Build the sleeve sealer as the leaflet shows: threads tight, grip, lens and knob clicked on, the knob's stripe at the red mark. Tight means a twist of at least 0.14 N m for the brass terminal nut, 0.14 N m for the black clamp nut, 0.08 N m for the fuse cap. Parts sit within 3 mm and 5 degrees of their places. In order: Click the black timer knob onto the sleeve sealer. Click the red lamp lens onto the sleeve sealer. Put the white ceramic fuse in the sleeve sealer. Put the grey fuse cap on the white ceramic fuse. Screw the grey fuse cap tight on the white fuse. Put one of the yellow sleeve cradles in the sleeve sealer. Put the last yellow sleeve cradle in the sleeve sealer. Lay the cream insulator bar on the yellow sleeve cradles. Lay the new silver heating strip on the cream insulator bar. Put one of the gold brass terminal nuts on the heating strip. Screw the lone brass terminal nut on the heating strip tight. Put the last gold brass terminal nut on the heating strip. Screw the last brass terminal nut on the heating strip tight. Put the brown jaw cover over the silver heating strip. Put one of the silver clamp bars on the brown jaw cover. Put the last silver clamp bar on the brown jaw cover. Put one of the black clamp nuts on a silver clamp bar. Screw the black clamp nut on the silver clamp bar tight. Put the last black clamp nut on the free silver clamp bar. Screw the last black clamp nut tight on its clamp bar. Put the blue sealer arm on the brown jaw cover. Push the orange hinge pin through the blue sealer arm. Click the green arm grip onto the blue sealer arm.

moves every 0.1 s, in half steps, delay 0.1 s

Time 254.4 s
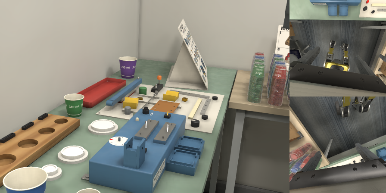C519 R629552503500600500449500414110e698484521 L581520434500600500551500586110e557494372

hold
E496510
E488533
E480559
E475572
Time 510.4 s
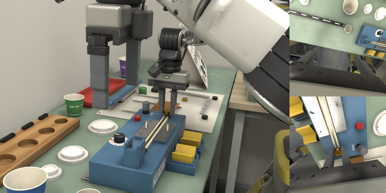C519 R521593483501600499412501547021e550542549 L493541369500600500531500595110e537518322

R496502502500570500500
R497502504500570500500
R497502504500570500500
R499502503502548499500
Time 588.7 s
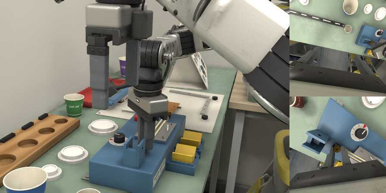C519 R505593429500600499455501589021e528543498 L493541369500600500531500595110e537518322

hold
hold
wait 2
R498500501500476500500
R497498504500434500500
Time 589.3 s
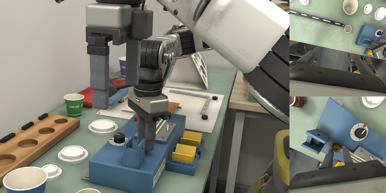C519 R505593430500600500455501589029e528543498 L493541369500600500531500595110e537518322

R496498505500404500500e497492504
R495500503500394500500
R494500501500394500500
R494500501500394500500
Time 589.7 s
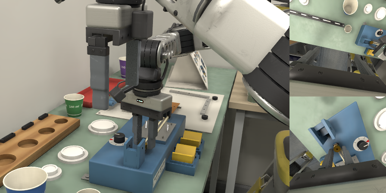C519 R504593430501600500412501548029e527541499 L493541369500600500531500595110e537518322

R494500501500394500500
R495502498500392500500
R495500498500416500500
R497500499500458500500
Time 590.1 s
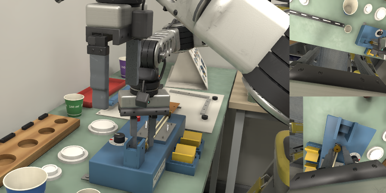C519 R503593430500600500404501472029e527538498 L493541369500600500531500595110e537518322

R500500500
hold
hold
R500500500500500500490
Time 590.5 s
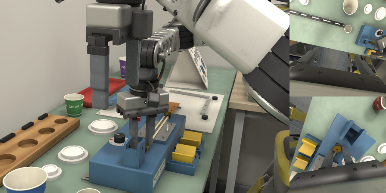C519 R503593430500600500411501454029e526537498 L493541369500600500531500595110e537518322

hold
hold
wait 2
R500500500500500500497
R501500502500516500500
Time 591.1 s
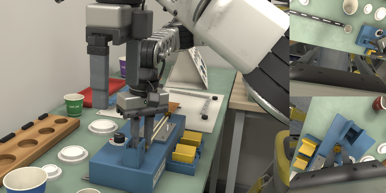C519 R502593430500600500411500454021e526537498 L493541369500600500531500595110e537518322

R503500501500544500500
R505500502500564500500
R504500500500570500500
R504500500500570500500e503516501
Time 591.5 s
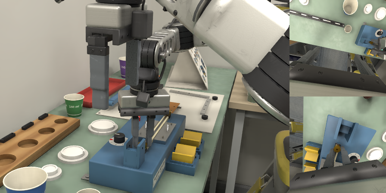C519 R503593430500600500400500493021e527538498 L493541369500600500531500595110e537518322

R504500500500572500500
R504500500500572500500
R504500498500570500500
R504500498500570500500
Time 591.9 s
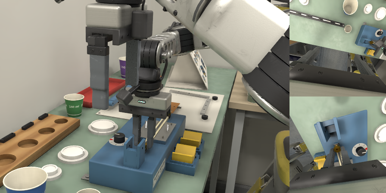C519 R504593430500600500407500538021e527540498 L493541369500600500531500595110e537518322

R504500498500572500500
R503500496500572500500
R503500496500572500500
R501500497500556500500
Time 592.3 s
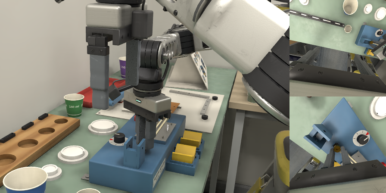C519 R505593430500600500439500579021e527542498 L493541369500600500531500595110e537518322

hold
R500500500500506500500
hold
hold
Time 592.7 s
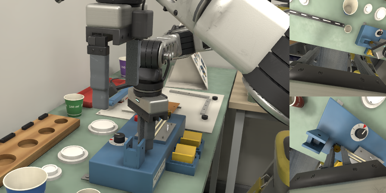C519 R505593429500600500454500589021e527543498 L493541369500600500531500595110e537518322

R500500500500500500508
hold
hold
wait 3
R498500501500476500500
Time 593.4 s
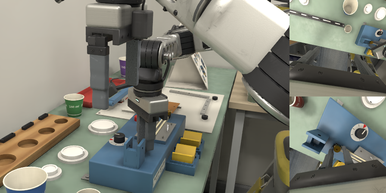C519 R505593429500600500454500589029e527543498 L493541369500600500531500595110e537518322

R497500504500434500500
R496500505500406500500
R495500503500396500500
R494500501500394500500
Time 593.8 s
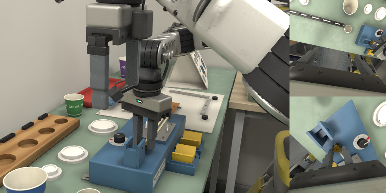C519 R504593430500600500417500556029e527541498 L493541369500600500531500595110e537518322

R494500501499392498500
R496500500499392498500e499496498
R495500498500392500500
R495500498500416500500
